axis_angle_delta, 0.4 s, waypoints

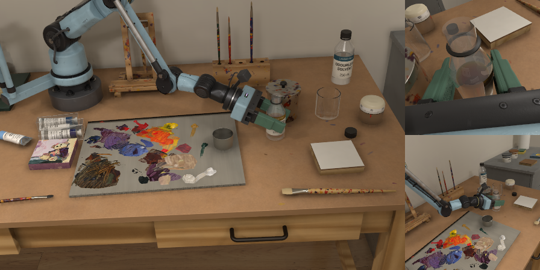R 591 234 52, 84 41 -34, 44 -90 0, 51. Camera 1205 -619 753, -60 56 -58, 71 70 -6

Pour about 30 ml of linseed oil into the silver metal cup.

position: 0.0 0.0 0.4; gripper: 4.7
